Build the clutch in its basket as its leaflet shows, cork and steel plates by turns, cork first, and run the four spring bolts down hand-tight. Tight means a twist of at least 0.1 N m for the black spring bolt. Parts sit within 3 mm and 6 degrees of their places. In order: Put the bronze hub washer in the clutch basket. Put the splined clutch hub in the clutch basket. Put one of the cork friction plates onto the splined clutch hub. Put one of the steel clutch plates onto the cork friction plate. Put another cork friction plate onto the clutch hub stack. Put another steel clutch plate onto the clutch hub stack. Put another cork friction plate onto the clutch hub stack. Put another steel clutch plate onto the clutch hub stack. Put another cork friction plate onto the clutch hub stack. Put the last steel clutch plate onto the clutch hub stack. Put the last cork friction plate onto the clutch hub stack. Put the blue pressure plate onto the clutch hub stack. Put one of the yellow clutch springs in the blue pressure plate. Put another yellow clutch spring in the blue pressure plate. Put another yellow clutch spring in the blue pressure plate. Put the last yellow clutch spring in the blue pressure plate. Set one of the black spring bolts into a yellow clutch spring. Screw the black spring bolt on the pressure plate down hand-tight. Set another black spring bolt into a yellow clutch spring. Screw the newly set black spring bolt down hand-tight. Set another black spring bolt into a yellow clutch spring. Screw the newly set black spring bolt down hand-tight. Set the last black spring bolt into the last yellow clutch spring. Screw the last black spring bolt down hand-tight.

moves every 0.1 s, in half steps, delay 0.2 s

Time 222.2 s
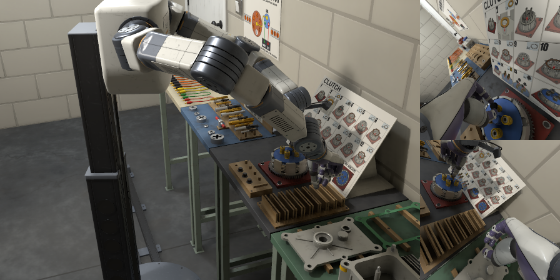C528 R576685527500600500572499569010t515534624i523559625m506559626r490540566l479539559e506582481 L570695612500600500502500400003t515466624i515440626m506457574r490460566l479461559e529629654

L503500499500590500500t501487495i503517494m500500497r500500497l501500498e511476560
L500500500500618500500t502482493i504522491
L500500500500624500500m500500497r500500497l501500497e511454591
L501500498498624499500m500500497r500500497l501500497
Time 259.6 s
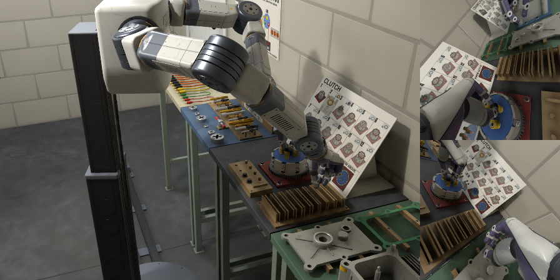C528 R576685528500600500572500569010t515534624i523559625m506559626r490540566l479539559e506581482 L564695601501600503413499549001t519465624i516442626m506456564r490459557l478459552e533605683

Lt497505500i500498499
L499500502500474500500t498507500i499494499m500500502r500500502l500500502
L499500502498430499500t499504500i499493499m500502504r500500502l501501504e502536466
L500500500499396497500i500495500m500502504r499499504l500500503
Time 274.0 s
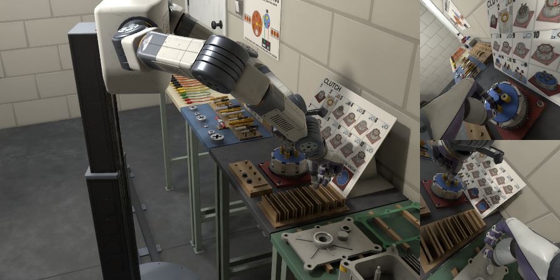C528 R576684527500600500572500569010t515534624i523559625m506559626r490540566l479539559e506581482 L564695600501600502502502400002t515466625i515440626m506457574r490460566l479461559e526630643

L502498501501606503500m500500497r500500497
L502498501501620503500i503517493m500500497r500500497l501499498e527460584
L499498502501622503500m500500497l501499498
L500498500501622503500m500500497r500500497l501499498e520448588
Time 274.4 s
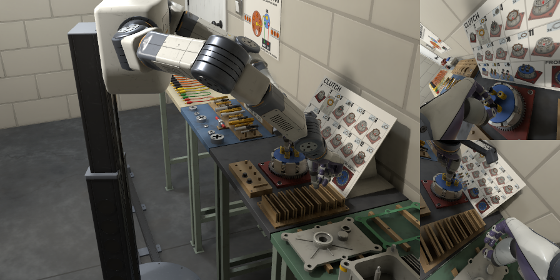C528 R576685527500600500572500569010t515534624i523559625m506559626r490540566l479539559e506581482 L564695600501600502454503411000t515463624i516441625m506456571r490460563l479461556e529628651

L500498500501624505500t502482493m500500497r500500497l500500498
L501498498501622505500e508442593
L501498498500622504500m500500497r500499497l500500498e503442585
L499498497498622503500e499440576
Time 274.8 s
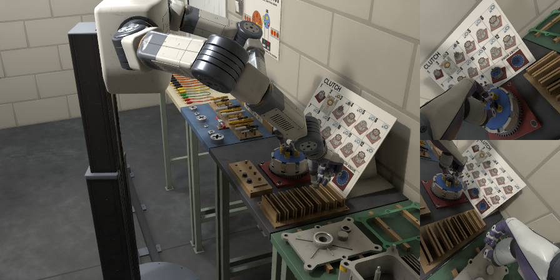C528 R576684527500600500572500569010t515534624i523559625m506559626r490540566l479539559e506581482 L564695600500600503403501475000t515463624i517441625m506456567r490460559l479460554e532619668

L499498497499596502500
L499496497497554501500m500499498r500499499l500499499
L499498497t501491497i500509497m500500499
L499498497499500502500t499500500i500501500m500500501r500500501l500500501
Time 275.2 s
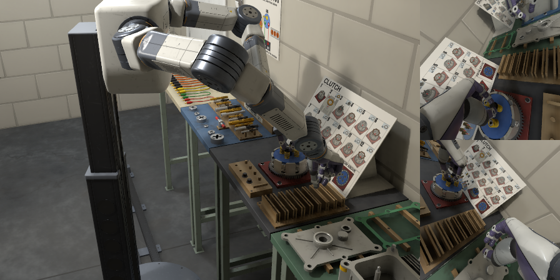C528 R576684528500600500572500569010t515534624i523559625m506559626r490540566l479539559e506581482 L564695601501600504411499546000t515463624i517441625m506456565r490459557l479460552e533608682

Lt500502500i500498500r500501501l500501501
Lt501504500i501496500
Lt501503500i500496500
Li500497500
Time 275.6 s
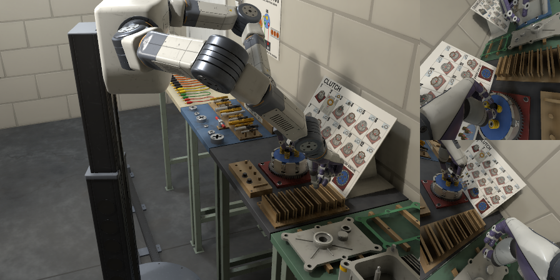C528 R576684527500600500572500569010t515534624i523559625m506559626r490540566l479539559e506581482 L564695600500600503412499548002t514466624i516440625m506456565r490459558l478459552e532607684

Lt500503500i499499500m500500502r500500502l500500502
L500500500500492500500t500503500i499499500m500500506
L500500500501454498500t500503500m500500507r500499505l501501505e502522478
L498502499499412497500i499499500m500500505r500500504
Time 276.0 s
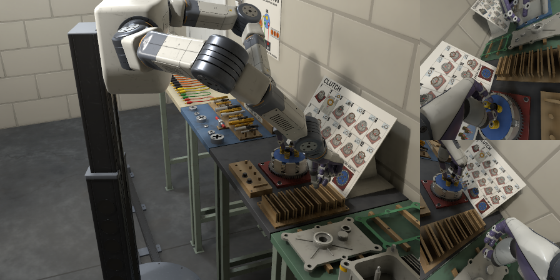C528 R576684527500600500572500569010t515534624i523559625m506559626r490540566l479539559e506581482 L564695600500600503412499547008t515469624i516436625m506456566r491460559l478460553e532607684

L499500497499386497500m500501503r500501503l501501504e501556431
L500500500499378497500i499499500m500500502r499500502l500500502
L501500498500376496500r500500502l500500502e496552405
L498502499500376496500r500500502
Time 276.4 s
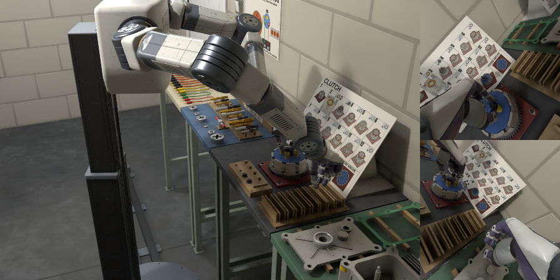C528 R576684527500600500572500569010t515534624i523559625m506559626r490540566l479539559e506581482 L564695600500600502400500491010t515471624i515435625m507457573r491460563l479461558e532614676

L498500499502378497500r500500502
L499500502501378498500t500495500i500505500m500500501e480544409
L499500502501378498500i501509500
L498500499502384497500i500504500
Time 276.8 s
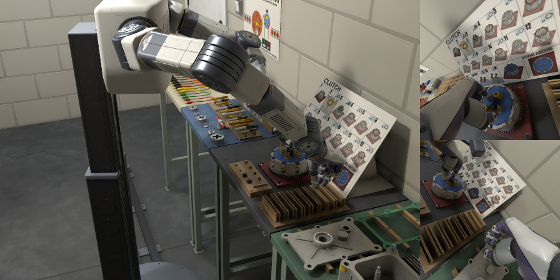C528 R576684527500600500572500569010t515534624i523559625m506559626r490540566l479539559e506581482 L564695600500600502440502420011t515471624i515434625m507456574r490460566l479461560e530625659

L498502499501424498500t500496500i501505500
L500502500501468498500t500496500i500499500
L499500502500492500500t500498499i500504499
L499500502500506500500t501491496i501511496m500500497r500499498l500500498
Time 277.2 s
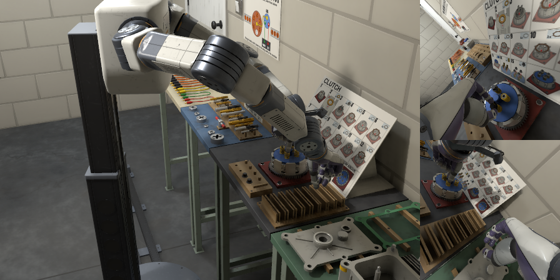C528 R576685527500600500572500569010t515534624i523559625m506559626r490540566l479539559e506581482 L564695600501600502501502400003t515466624i516440626m507457574r490460566l479461560e526631644

L502500501500546500500t502484493i503518493r500500497l501500497e512488530
L503498499501592503500t502482493i503518493m500500497
L502498501501618503500t502483494m500500497r500500497l501499497
L500498500501624503500m500500497r500500497e524458589
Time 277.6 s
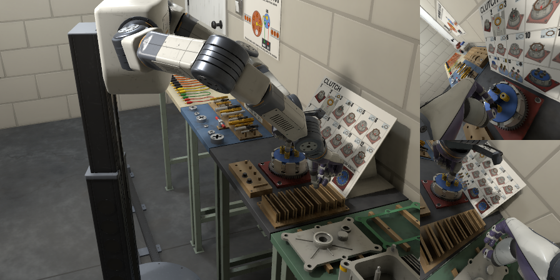C528 R576684527500600500572500569010t515534624i523559625m506559626r490540566l479539559e506581482 L564695600501600502483503401000t515465623i516442625m507456572r490460564l479461558e527630645

L500498500501622503500m500500497l500500498
L500498500502622504500m500500497r500500497l500500498e517444592
L499498497501622505500
L499498497500620504500m500500497r500499497l500499498e505442589
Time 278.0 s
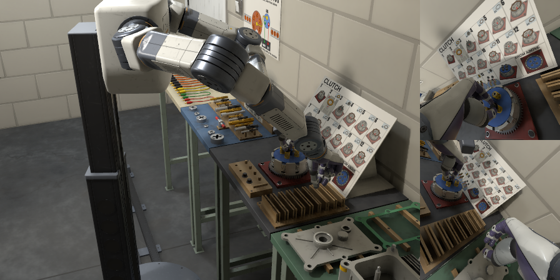C528 R576684528500600500572500569010t515534624i523559625m506559626r490540566l479539559e506581482 L564695600501600503415502447000t515465623i516442625m507456569r490460561l479460555e531623661

L498498499500622504500
L498498499498616503500m500500497r500499498l500499498e499438569
L498498499499576502500
L498498499499532502500t501487496i502513495
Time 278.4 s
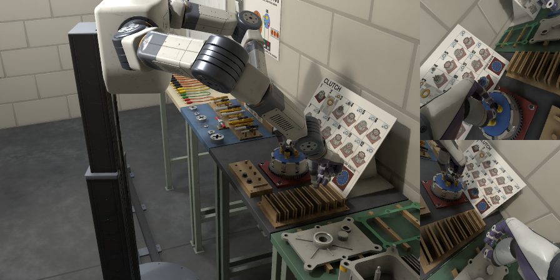C528 R576684527500600500572500569010t515534624i523559625m506559626r490540566l479539559e506581482 L564695600500600504401500516001t515465623i516442625m507456566r490459558l479459553e533612678

Lt500496499i501505499m500500501l500500501
L499498497499498502500t500501500i500499500r500500501
L498498499t500503500i500497500
L498500499500490500500t500504500i500496500
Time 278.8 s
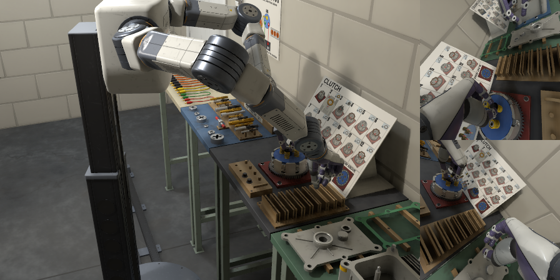C528 R576685527500600500572500569010t515534624i523559625m506559626r490540566l479539559e506581482 L564695600501600504413499549001t516465624i516441625m507456564r490459557l478459552e533607684

L500500500499452497500
L500502500499410497500e501548456
L501500498499384497500t500502500i499498500m500500502r500500502l501501502
L501500498499378497500i499498500m500500504r500500504l501502503e501554412
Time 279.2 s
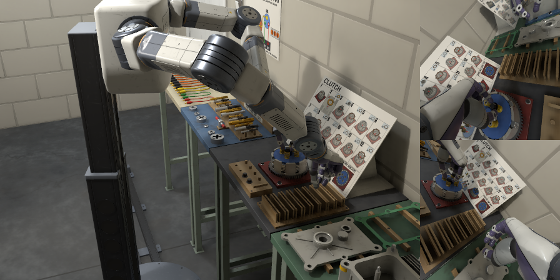C528 R576684527500600500572500569010t515534624i523559625m506559626r490540566l479539559e506581482 L564695600501600503405500530007t515469624i516437625m507456565r490459558l478459553e532609682

L498500499500376496500t500502501r500501503l500501502
L500500500500378496500i500499500l500500502e489552405
L500500500502378497500m499500502r499500502l500500502
L500500500501376498500t500494500i501505500m499500505r499500505l500501504
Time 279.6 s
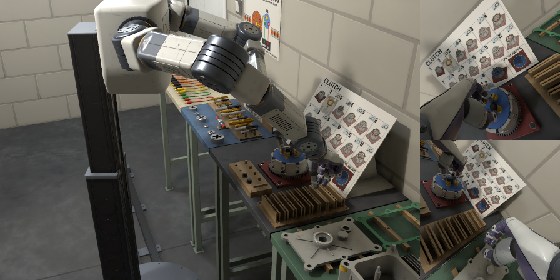C528 R576685527500600500572500569010t515534624i523559625m506559626r490540566l479539559e506581482 L564695600501600502413501451010t515471624i515435625m507456569r491459561l479460555e532620668

L497502501501376498500e476536411
L497502501501384498500t500494500i500505500m500500504r500500503
L497500501501424498500t500499500
L499500502501466498500t501492497i501508497m500500499r500500499l501499499
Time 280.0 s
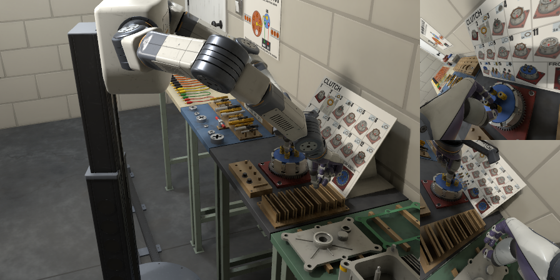C528 R576684527500600500572500569010t515534624i523559625m506559626r490540566l479539559e506581482 L564695600501600502478502403004t515467625i516439626m506456573r490460566l478461559e528629650

Lt501485495i502515495m500500497r500500497l501499497
L502500501500508500500t501481492i503518492
L502500501499548502500t502481493i503517493m500500497r500500497
L503498499501590503500t502481493m500500497r500500497l501500498e520478561
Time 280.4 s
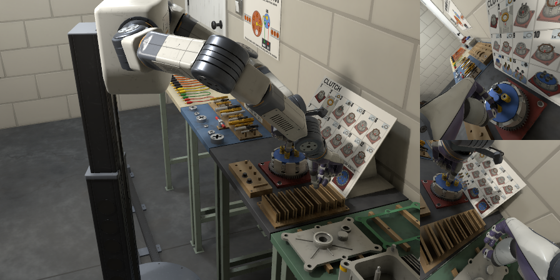C528 R576684527500600500572500569010t515534624i523559625m506559626r490540566l479539559e506581482 L564695600501600502502502400001t515465624i516442625m506456572r490460564l479460558e526631643

L502498501501616503500i503517493m500500497l501499498
L500498500501624503500m500500497r500500497l500500498e524458584
L500500500501624503500m500500497r500500497l500500498
L500500500501622503500e517446592
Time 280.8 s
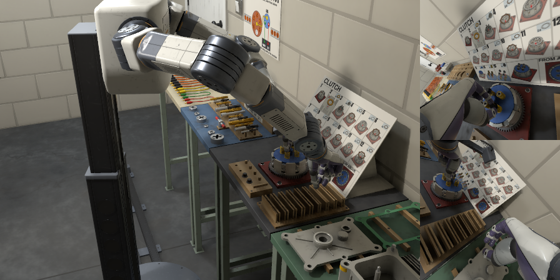C528 R576684527500600500572500569010t515534624i523559625m506559626r490540566l479539559e506581482 L564695600501600502445502417000t515464624i516442625m506456569r490460561l479460555e529628653

L500498500501620503500m500500497r500499497l500499498
L500498500501622503500e506440592
R500500500 L501498498500622504500
L498498499500616504500m500499498r500499499l500499499e499440569
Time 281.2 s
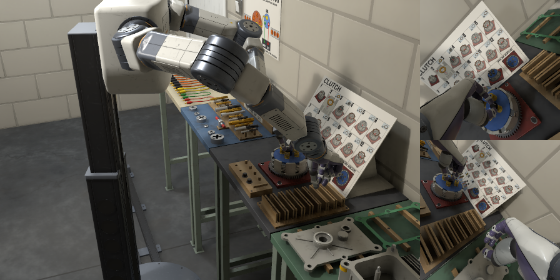C528 R576685527500600500572500569010t515534624i523559625m506559626r490540566l479539559e506581482 L564695600501600503401501485000t515464624i516442625m506456566r490459558l478460553e532618670

L498498499499576502500
L499498497499532502500t501486495i502513495
L499498497t500495499i501505499m500501501
L499498497499498502500t500501500i500499500m500501501r500501500l500501501
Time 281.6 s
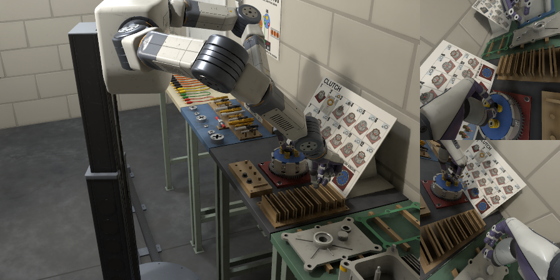C528 R576685528500600500572500569010t515534624i523559625m506559626r490540566l479539559e506581482 L564695601501600504412499548001t516464624i516442625m507455564r490458557l478458551e532608683

Lt500503500i500497500
Lt500505500i499496500
hold
Lt500504500i500498500m500500501r500500501
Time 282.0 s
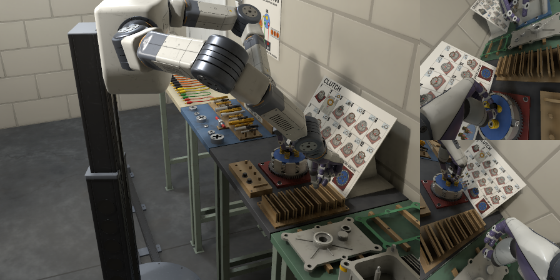C528 R576684527500600500572500569010t515534624i523559625m506559626r490540566l479539559e506581482 L564695600500600503412499548004t515466624i516439625m507456564r490459557l478459552e532607684

Lm500500502r500501502l501502502
L502500501501474498500t500502500i500498500m500501507r500499505l501502503
L502500501499430497500r500500504l501501505e501538463
L498500499499396497500m500500504r500500503
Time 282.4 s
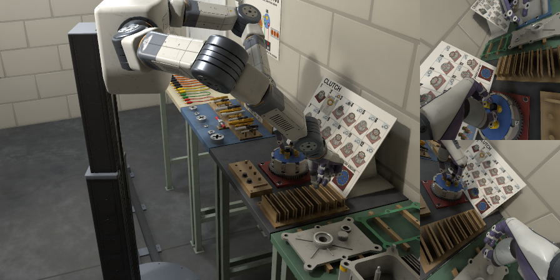C528 R576685527500600500572500569010t515534624i523559625m506559626r490540566l479539559e506581482 L564695600500600503412499547009t515471624i516436625m507456566r490460558l478461553e532607684

L499500497499382497500m500500502r500500502e500560418
L501500498500378496500m500500502r500500502l500500502e497556407
L501500498500376496500r500500502
L500500500500378496500m499500502r500500502l500500502e486550406
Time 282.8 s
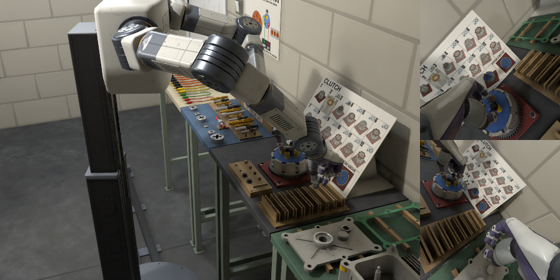C528 R576684527500600500572500569010t515534624i523559625m506559626r490540566l479539559e506581482 L564695600500600502402500480011t515472624i515434625m507457571r490459563l479461558e532617674

L497500501501378498500r500500502
L499500502501376498500t500496500i500504500
L497502501501378498500e476530411
L498502499501402498500t500496500i500504500m500499501
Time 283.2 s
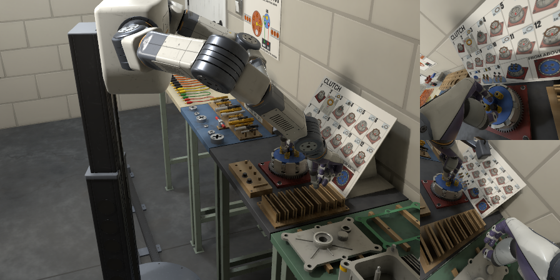C528 R576685527500600500572500569010t515534624i523559625m506559626r490540566l479539559e506581482 L564695600500600502449502414011t515472624i515435625m506457573r490459565l478461560e530627657

L498500499501446498500t500496500i500505500
L500500500t500496500
Li500504500
L502500501500526500500t501497499i501504499m500500499
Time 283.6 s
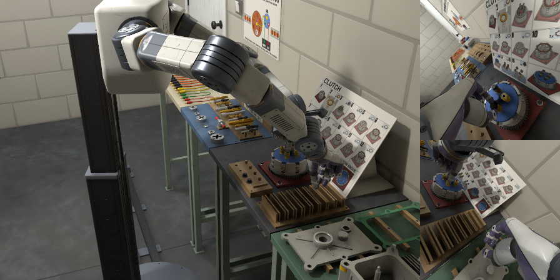C528 R576685527500600500572500569010t515534624i523559625m506559626r490540566l479539559e506581482 L564695600500600502502502400003t515467624i515440626m506456574r490459566l479461560e526631643

L503500499500570500500t501490496i502511495m500500497r500500498l500500498
L502500501501606503500t502483493i503518492r500500497l501500497e523476572
L500500500501620503500t501482493i503518492m500500497
L500498500501622503500t502483494i503518493m500500497r500500497l501499497e525454587
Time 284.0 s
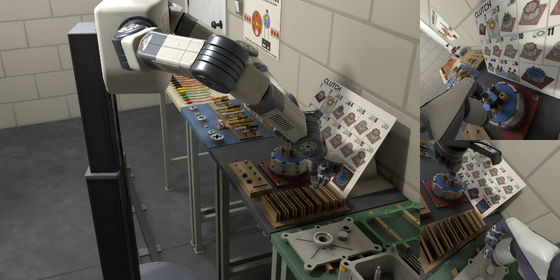C528 R576685527500600500572500569010t515534624i523559625m506559626r490540566l479539559e506581482 L564695600501600502473502404001t515465624i516441625m506456573r490459565l478461559e527631647

L500498500501622503500m500500497r500500497
L500498500502622504500m500500497l500500498e515444593
L500498500502620504500m500500497r500500497l500500498
L498498499500622504500e502440590
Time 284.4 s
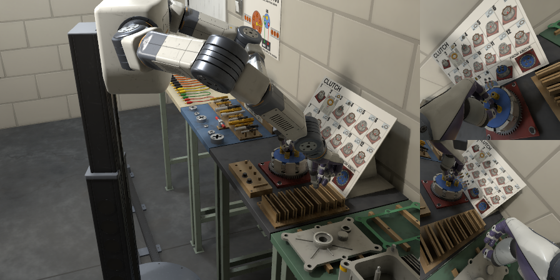C528 R576684527500600500572500569010t515534624i523559625m506559626r490540566l479539559e506581482 L564696600501600503410502456001t515465624i516442625m506456569r491459561l479460555e531623664

L498498499500622504500m500500497r499499497l500499498
L498498499498598503500e498448557
L500498500499552502500m500500497l500499498
Lt501491497i502509497m500500499l500500499
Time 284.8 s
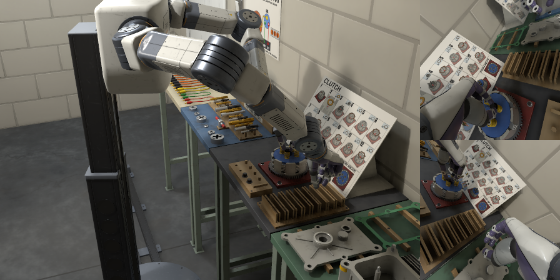C528 R576685527500600500572500569010t515534624i523559625m506559626r490540566l479539559e506581482 L564696600501600504407499536001t515464624i516442625m506456566r490459558l479460553e532611681

L499498497499498502500t499500500i500501500m500500501r501501501l500501501
Lt500502500i500498500m500500502
Lt500504500i499496500
L500500500500474500500t501504500
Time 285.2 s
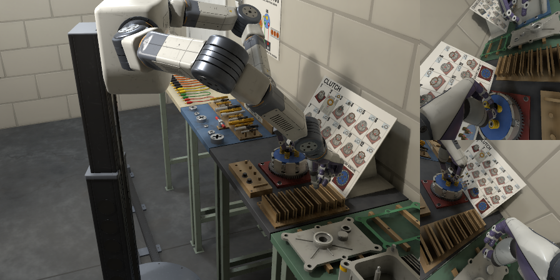C528 R576685527500600500572500569010t515534624i523559625m506559626r490540566l479539559e506581482 L564695600500600504412499548002t515466624i516441625m506456565r490459558l478460553e532608684

L502500501499430497500t500503500e500538465
L501500498499394497500t500502500i500498500m500500502r500500502l501500502
L501500498500380496500t500502500i500498500l501501502e500558418
L500502500500378496500i500498500m500499503r499499504l501502503
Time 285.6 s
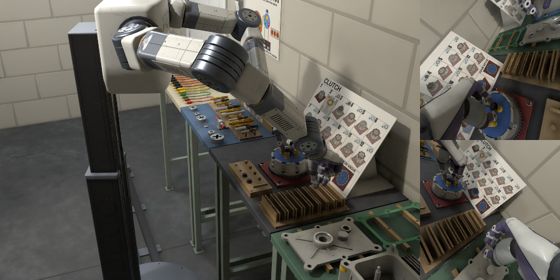C528 R576684528500600500572500569010t515534624i523559625m506559626r490540566l479539559e506581482 L564695600500600503402499521008t515469624i515438625m506455567r491460558l478460553e532611681

L500500500500378496500i500498500m500500502r499500504l500501503e492554404
L500502500499378497500m500500502r499500504l500500502
L500500500501378498500m500500502r500501503l500500502e483544404
L497502501501378498500t500496500i500504500m500501504r500500503l500499502
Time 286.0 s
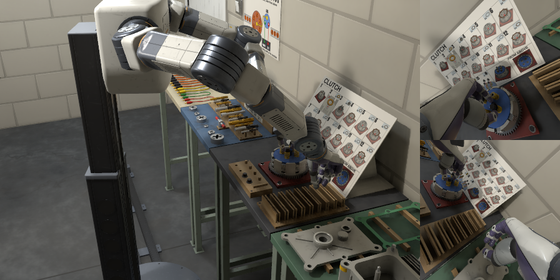C528 R576685527500600500572500569010t515534624i523559625m506559626r490540566l479539559e506581482 L565695600501600502418501442011t515471624i516435625m506455570r490460563l479462557e531622666

L498500499502378497500m500501504
L497502501501402498500i500504500e481516430
L497502501501446498500t500497500i500504500
Li500504500
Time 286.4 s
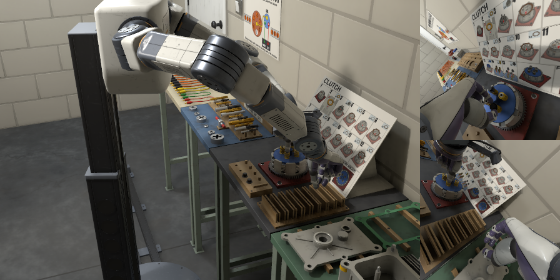C528 R576685527500600500572500569010t515534624i523559625m506559626r490540566l479539559e506581482 L564695600501600502487502401006t515468624i516438625m506456574r490460566l478461559e527631648

L500500500500498500500t500498500i500504500
L500498500499526502500t500501500i500501500
L503498499501570503500t500493498i501507497m500500499r500500499
L502500501501606503500t501486495i503515494m500500497r500500497l501500497e522478573
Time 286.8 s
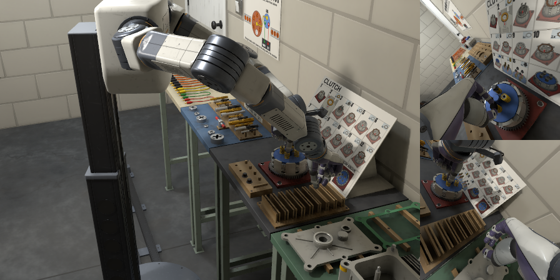C528 R576684527500600500572500569010t515534624i523559625m506559626r490540566l479539559e506581482 L564695600501600502501502400003t515467624i516441626m506456574r490460566l478461559e526631643

L500500500501622503500t502482493i504520492
L500500500501622503500t502483494m500500497r500500497e524458589
L500500500501622503500m500500497r500500497l501500498
L500498500501622503500t503483494m500500497l501500498e515446593
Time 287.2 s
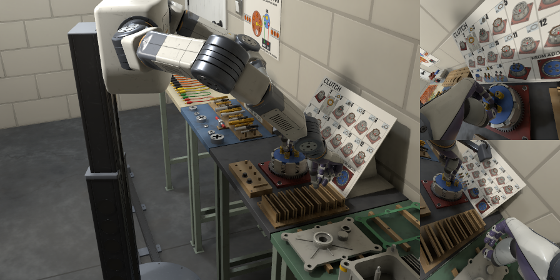C528 R576684527500600500572500569010t515534624i523559625m506559626r490540566l479539559e506581482 L564695600500600503436502423000t515465623i518442625m506456572r490460564l479461557e529628655

L498498499500622504500i500517493m500500497r500500497l500500498
L498498499500622504500t505483494m500500497r500500497l500500498e503440585
L498500499500622504500
L499498502501596503500i503517493m500500497r500499497l500499498e500448551
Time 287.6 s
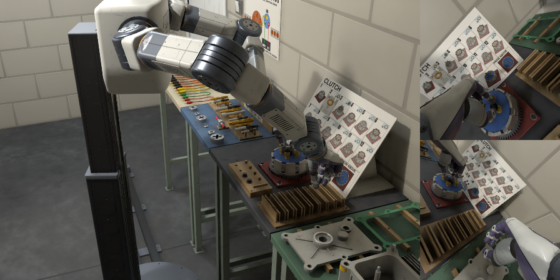C528 R576685527500600500572500569010t515534624i523559625m506559626r490540566l479539559e506581482 L564696600500600503400500496001t514465623i516443625m506456568r490460560l479461554e532618673

L500498500499552502500
Lt501491497i501509497m500500499r500500499
Lt499500500i500501500m500500502r500501501l500501501
Lt499502500i500498500m500500502
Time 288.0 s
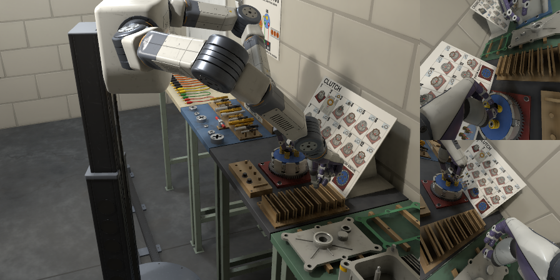C528 R576685528500600500572500569010t515534624i523559625m506559626r490540566l479539559e506581482 L564695600501600504412499548001t516465624i516442625m507456565r490459558l479460552e532608684

Lt500504500i500496500r500500501
L500500500500498500500t500504500
Li500497500
Li499497500m500500502r500500502l501500502
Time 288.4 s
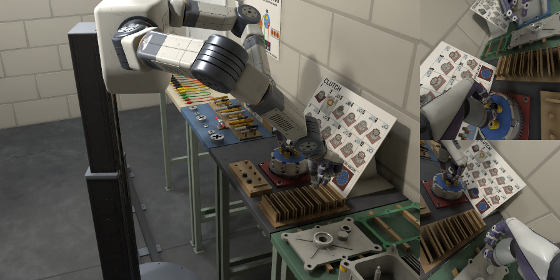C528 R576684527500600500572500569010t515534624i523559625m506559626r490540566l479539559e506581482 L564695600500600503412499548005t515468624i516439625m507456567r490460559l478461553e532608684

L500500500500492500500t500502500r500500503l501500503
L500500500498454499500m500499503r500500503
L500500500499410497500i500499500m500499503e501548452
L498502499499386497500t500501501m500500502r500500502l500500502
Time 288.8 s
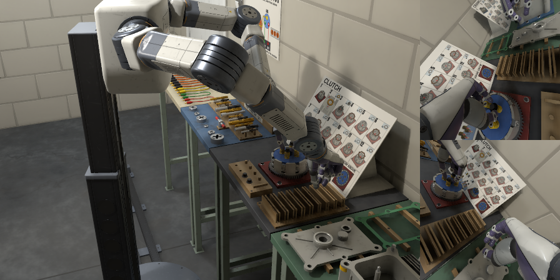C528 R576685527500600500572500569010t515534624i523559625m506559626r490540566l479539559e506581482 L564695600500600503410499544010t515471624i515436625m507456569r491460561l479461555e532608684

L501500498500378496500m499500502r500500502e499556411
L498502499500378496500m499500502l500500502
L500500500502376497500r500500502l500500502e489550401
L499502502501376498500m500500502
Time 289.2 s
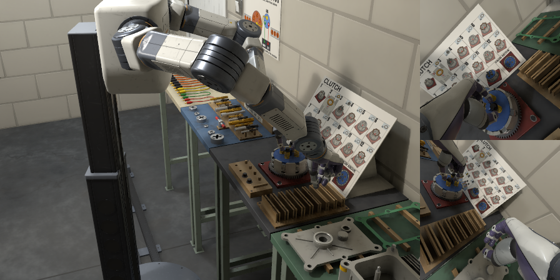C528 R576684527500600500572500569010t515534624i523559625m506559626r490540566l479539559e506581482 L565695600500600502404501471012t515472625i515435625m506456571r491460564l479461558e532619673

L500500500499378497500t500494500i500505500m500501502r500500502
L498500499499376497500e477534410
L498500499501384498500t500494500i500505500
L498500499503422499500i500504500
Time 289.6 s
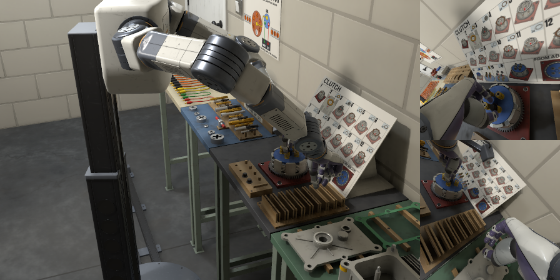C528 R576684527500600500572500569010t515534624i523559625m506559626r490540566l479539559e506581482 L565695600501600501458501409008t515470625i515437626m506456574r491460566l479461559e528629655

L497502501t501493498i501507498m500500499r500500499
L499500502501494498500t501487495i502513495m500500497r500500497l500500498
L499500502498508499500t502480492i504519492l501500497
L500500500500546500500i503518493m500500497r500500497e511490532
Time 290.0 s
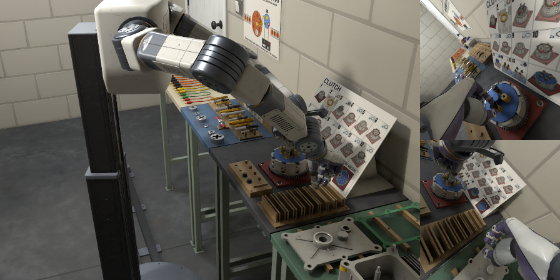C528 R576685527500600500572500569010t515534624i523559625m506559626r490540566l479539559e506581482 L564695600500600503502503400001t515465625i516441625m506456574r491460566l479461559e525632643

L501500498501590503500m500500497r500500497l501499497
L502498501501616503500m500500497
L499498502501622503500m500500497r499500497l500500498e524460589
L500498500501622503500m500500497r499500497l500500498
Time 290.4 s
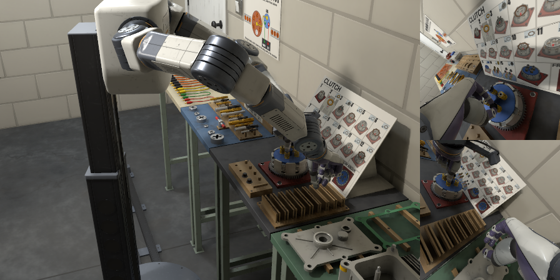C528 R576685527500600500572500569010t515534624i523559625m506559626r490540566l479539559e506581482 L564696600501600502463502407000t515464624i516441625m506456570r491460562l479460556e527630649

L500498500502622504500e519446590
L500498500502622504500m500500497r500499498l500499498
L500498500500622504500e506442592
L500498500500622504500m500500497r500499498l500499498
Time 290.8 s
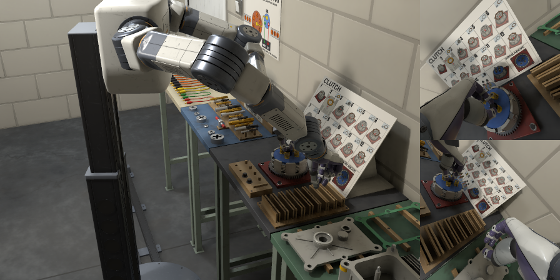C528 R576684527500600500572500569010t515534624i523559625m506559626r490540566l479539559e506581482 L564696600501600504406502465000t515464624i516442625m506456567r490460559l479460553e531622666

L500498500500614504500e500438567
L500498500499574502500
L500498500497530501500t502486495i502514495m500499499r500499500
Lt501495499i501505499m500499500
